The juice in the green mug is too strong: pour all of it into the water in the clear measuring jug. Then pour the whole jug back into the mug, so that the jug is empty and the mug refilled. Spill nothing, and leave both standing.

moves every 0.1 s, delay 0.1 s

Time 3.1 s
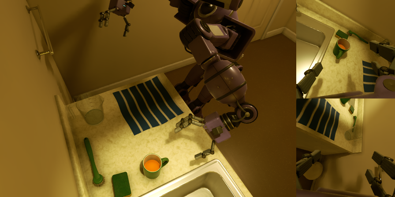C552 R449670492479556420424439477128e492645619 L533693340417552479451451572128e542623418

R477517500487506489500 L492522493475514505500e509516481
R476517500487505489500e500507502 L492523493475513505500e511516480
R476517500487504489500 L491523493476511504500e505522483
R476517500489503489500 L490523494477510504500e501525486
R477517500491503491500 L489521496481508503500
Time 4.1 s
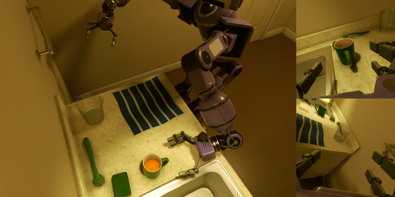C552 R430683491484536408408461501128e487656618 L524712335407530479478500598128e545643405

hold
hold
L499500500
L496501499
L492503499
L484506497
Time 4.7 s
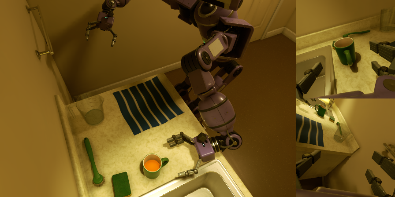C552 R430683491484535408408461501128e487656618 L522713335407531479478499598128e544644406

L477508495
L473509494
L471510494
L472509495
L476507495499499500472
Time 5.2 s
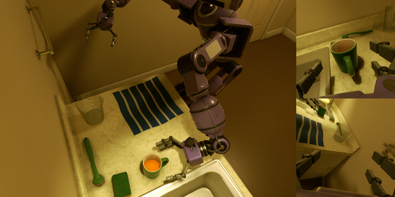C552 R430683491484535408408461501128e487656618 L507718332407531479478499598128e540649407

L481506496e492510504
L485505497500500500500e490513506
L489503498e491513506
L493502499e493509505
hold
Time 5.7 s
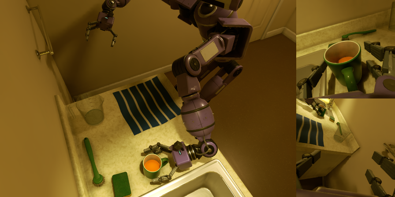C552 R430683491484535408408461501128e487656618 L500720330407531479478500598100e536655410

R501500500
hold
L500501500500500500460
L500501500500500500460
L500500500500500500460
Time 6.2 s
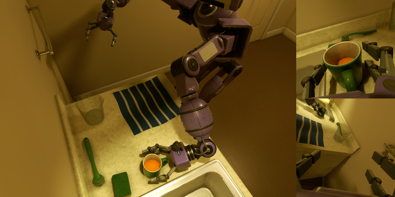C552 R430683491484535408408461501128e487656618 L500720330407530479478500597100e536655410

L500500500500500500460
L500500500500500500460
L500501500500500500490
L500501500500500500490
L500501500500500500490
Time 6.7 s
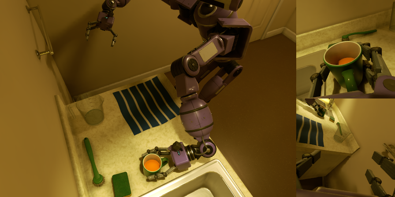C552 R430683491484535408408461501128e487656618 L500720330407530479478500597076e536655410

hold
hold
hold
hold
hold
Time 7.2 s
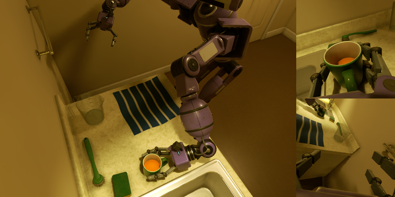C552 R430683491484535408408461501128e487656618 L500720330407531479478500597076e536655410

L500496500
L500491500
L500482500
L500474502
L499466504
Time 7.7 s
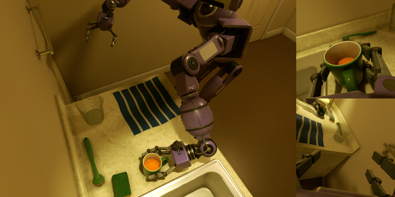C552 R430683491484535408408461501128e487656618 L500715329407531479477500597076e536650412

L497462509500501500500
L493465521500503500500
L488470533500505500500e490473523
L485474540500507501500e490473526
L485477542500507500500e489477528
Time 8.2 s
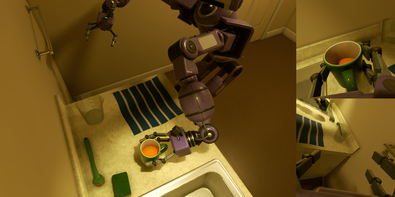C552 R430683491484535408408461501128e487656618 L496697341406531483482500598076e531636423

L485480543500507500500e489480529
L484481544500508500500e491482528
L482485544500508500500e491485529
L480489544500507500500e491487530
L479490545500508501500e492489529
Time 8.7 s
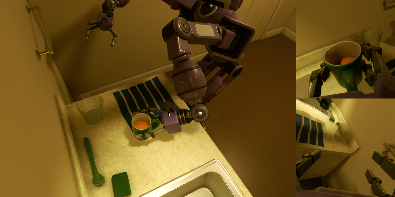C552 R430683491484535408408461501128e487656618 L487688365405531496495500600076e525626440

L479491545500508500500e492491530
L478493544501508499500e493492530
L477494543502508499500e495493528
L475496542504507499500e491502531
L474498542505507499500e488509533
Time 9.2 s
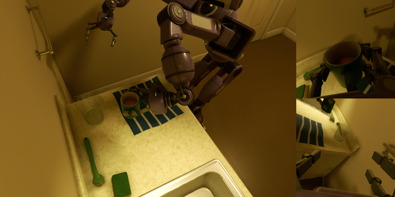C552 R430683491484535408408461501128e487656618 L474684389405531510510498600076e520623457

L473498541504507499500
L472499540504507498500e492508529
L470502537506507497500e490515528
L468505535507505497500e492515522
L468507531506504497500e493516521
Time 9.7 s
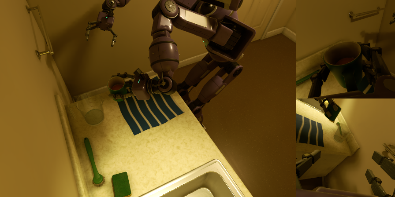C552 R430683491484535408408461501128e487656618 L457684411409533525522487597076e515629473

L471506527506504497500e493517517
L476505522505503498500
L481503516504502498500e497509509
L488502510504501498500e497510507
L493500506503501499500e497510505
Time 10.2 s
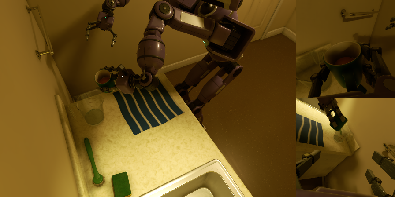C552 R430683491484535408408461501128e487656618 L442688423413535534527476593076e512636480

L497499503e498506501
hold
hold
hold
L498499501502500498500
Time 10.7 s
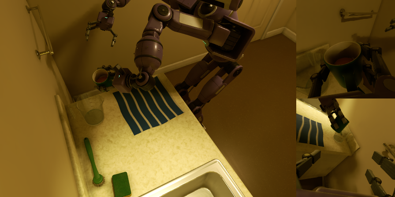C552 R430683491484535408408461501128e487656618 L441688424413534535527474593076e511638480

L495498501505500497500
L494496498508500496500
L495494494510500494500
L496493491513501492500
L497492489515500491500
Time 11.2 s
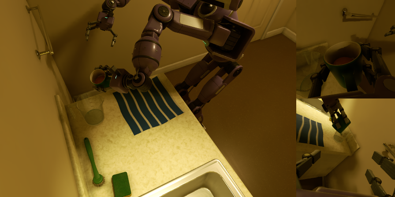C552 R430683491484535408408461501128e487656618 L438686422417536542524455586076e512636473

L497492489515500491500
L496493491515500492500
L497495493514500492500
L498495495513499493500
L499495497511499494500
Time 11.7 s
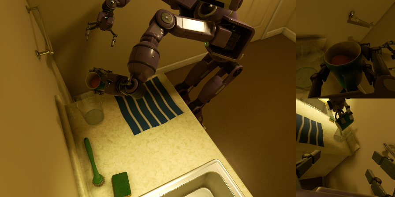C552 R430683491484535408408461501128e487656618 L436683418422536552516432571076e514636460

L500496499509500495500
L500497499508500496500
L500498499507500496500
L500498499505500497500
L500498500505500497500
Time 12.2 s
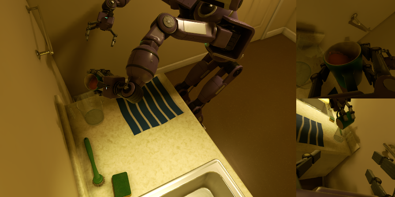C552 R430683491484535408408461501128e487656618 L436682417425534557509420559076e515636455

L500498500505500497500
L500498499505500497500
L500498499506500497500
L500499500506500497500
L500498500506500497500
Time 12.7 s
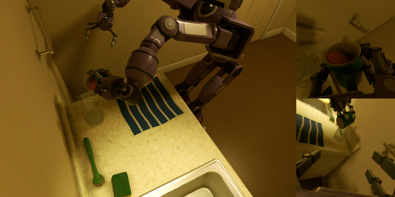C552 R430683491484535408408461501128e487656618 L436682417427532561505414550076e515637451

L500498499506500497500
L501499499506500496500e498508496
L500499499506500496500
L499499499506500497500
L500498499507500497500
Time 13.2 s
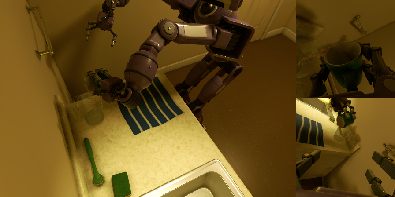C552 R430683491484535408408461501128e487656618 L435681416429529564499408540076e515640448

L500499499508500496500
L499498498508500495500
L499498497508500495500
L499498498508500495500e500509494
L500499498509500495500
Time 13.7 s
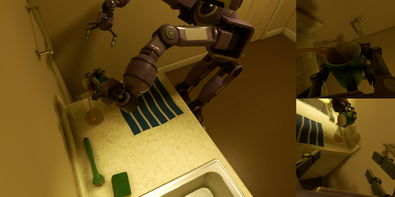C552 R430683491484535408408461501128e487656618 L435681415432525569491404525076e516643443

L499499498510500495500
L498498496510499494500
L499499496510500494500e503509490
L499499496511500494500e501514491
L498500496512500494500e501516491
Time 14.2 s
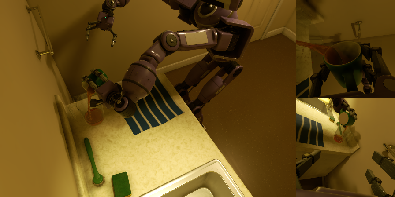C552 R430683491484535408408461501128e487656618 L434680413434518573480402507076e517649437

L497500496513500493500e504514488
L497501495513500493500e504517486
L498499496510500495500e503513491
L499501497507499496500e501508494
L500500499504499498500
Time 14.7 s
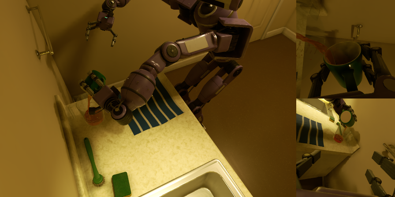C552 R430683491484535408408461501128e487656618 L432681411436509576468407484076e519656432

L500499500
hold
hold
hold
hold
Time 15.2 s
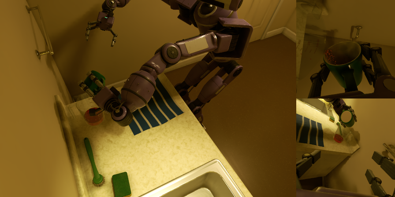C552 R430683491484535408408461501128e487656618 L432681411436509576468407483076e519656431

hold
hold
hold
hold
hold
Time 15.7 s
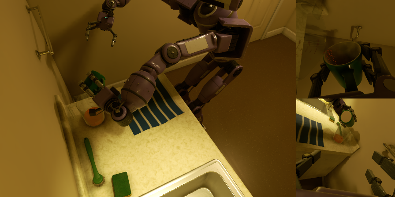C552 R430683491484535408408461501128e487656618 L432681411436509576468407483076e519656431

hold
hold
hold
hold
hold
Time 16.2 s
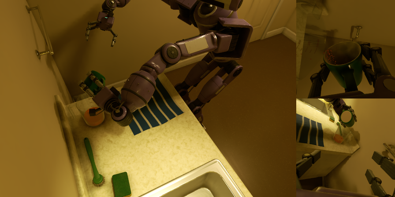C552 R430683491484535408408461501128e487656618 L432681411436509576468407483076e519656431

hold
hold
hold
hold
L501499501498500501500
